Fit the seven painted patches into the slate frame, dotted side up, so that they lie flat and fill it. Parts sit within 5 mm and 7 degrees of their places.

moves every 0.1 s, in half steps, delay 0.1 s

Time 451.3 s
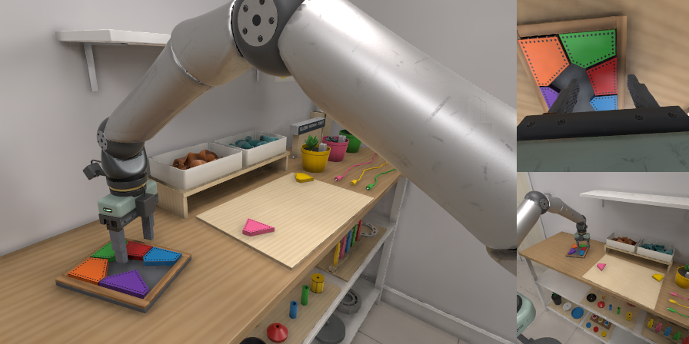C522 R441593379499600501529499596072e506492332

R518446510500502500500
R545454522500506500500e527462494
R571470533500510500500
R585484537500512500500
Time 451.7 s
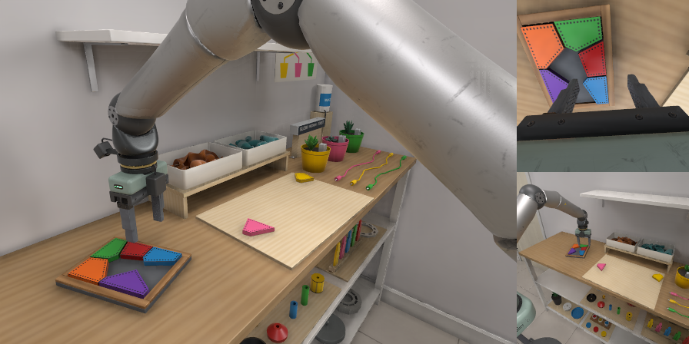C522 R450583384499600501534499594072e513484331

R588494539498510499500
R590498539500510500500
R592498540501512498500
R590496541501512498500
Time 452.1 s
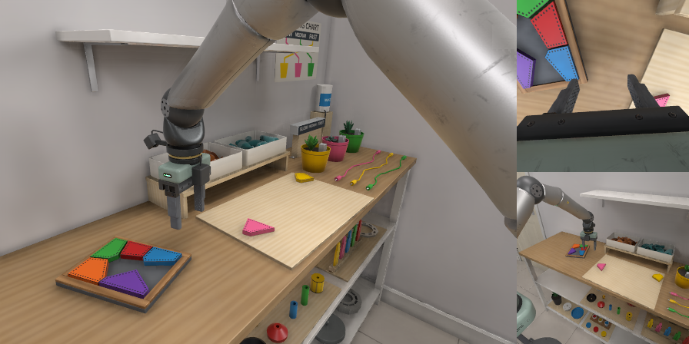C522 R471582393500600501542499591072e522477334

R585494542500512500500
R585498542500512500500
R584502539500510500500
R572516531498508499500
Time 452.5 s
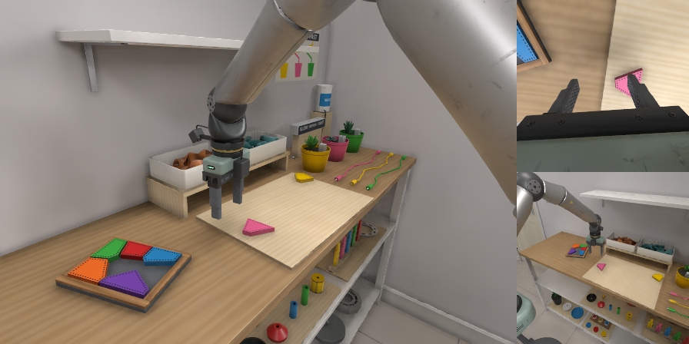C522 R487582401500600501549499587072e529474337

R558526522500506500500
R540530514500506500500
R525524508
R511516504
